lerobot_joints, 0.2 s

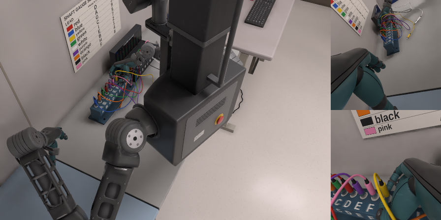R joints 28 37 -37 103 75 -53 28, 514 -53 93, -28 68 -68, 94 35 -3, 11, tips 18 28 108, 18 63 108, 6 44 64, -10 43 56. L joints -34 42 65 140 101 -101 -33, 254 397 228, -1 0 -100, -64 77 0, 96, tips 15 12 123, 21 -106 124, 4 -106 125, -13 -107 122. Torso joints 382. Base. Camera -414 559 1148, 45 -47 -76, -70 -71 3
{"right_j1.pos": 27.6, "right_j2.pos": 37.4, "right_j3.pos": -37.3, "right_j4.pos": 103.2, "right_j5.pos": 75.2, "right_j6.pos": -52.5, "right_j7.pos": 27.7, "right_grip.pos": 11, "right_thumb_x.pos": 18.4, "right_thumb_y.pos": 27.9, "right_thumb_z.pos": 108.0, "right_index_x.pos": 18.3, "right_index_y.pos": 62.9, "right_index_z.pos": 108.4, "right_middle_x.pos": 6.1, "right_middle_y.pos": 44.4, "right_middle_z.pos": 63.8, "right_ring_x.pos": -10.2, "right_ring_y.pos": 42.6, "right_ring_z.pos": 56.4, "left_j1.pos": -34.4, "left_j2.pos": 41.8, "left_j3.pos": 65.4, "left_j4.pos": 140.4, "left_j5.pos": 101.0, "left_j6.pos": -100.8, "left_j7.pos": -32.7, "left_grip.pos": 100, "left_thumb_x.pos": 15.0, "left_thumb_y.pos": 12.0, "left_thumb_z.pos": 123.1, "left_index_x.pos": 21.1, "left_index_y.pos": -105.7, "left_index_z.pos": 124.2, "left_middle_x.pos": 4.0, "left_middle_y.pos": -106.2, "left_middle_z.pos": 125.3, "left_ring_x.pos": -12.5, "left_ring_y.pos": -106.9, "left_ring_z.pos": 121.5, "t1.pos": 381.5, "forward.pos": 0.0, "left.pos": 0.0, "turn_left.pos": 0.0}

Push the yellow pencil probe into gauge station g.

{"right_j1.pos": 27.5, "right_j2.pos": 37.4, "right_j3.pos": -37.3, "right_j4.pos": 103.2, "right_j5.pos": 75.1, "right_j6.pos": -52.5, "right_j7.pos": 27.7, "right_grip.pos": 14, "right_thumb_x.pos": 17.4, "right_thumb_y.pos": 27.0, "right_thumb_z.pos": 106.6, "right_index_x.pos": 17.3, "right_index_y.pos": 66.9, "right_index_z.pos": 107.4, "right_middle_x.pos": 6.1, "right_middle_y.pos": 44.4, "right_middle_z.pos": 69.8, "right_ring_x.pos": -10.2, "right_ring_y.pos": 40.6, "right_ring_z.pos": 64.5, "left_j1.pos": -34.5, "left_j2.pos": 41.7, "left_j3.pos": 65.4, "left_j4.pos": 140.4, "left_j5.pos": 100.9, "left_j6.pos": -100.8, "left_j7.pos": -32.8, "left_grip.pos": 100, "left_thumb_x.pos": 15.0, "left_thumb_y.pos": 12.0, "left_thumb_z.pos": 123.1, "left_index_x.pos": 21.1, "left_index_y.pos": -105.6, "left_index_z.pos": 124.2, "left_middle_x.pos": 4.0, "left_middle_y.pos": -106.2, "left_middle_z.pos": 125.3, "left_ring_x.pos": -12.6, "left_ring_y.pos": -106.9, "left_ring_z.pos": 121.5, "t1.pos": 381.7, "forward.pos": 0.0, "left.pos": 0.0, "turn_left.pos": 0.0}
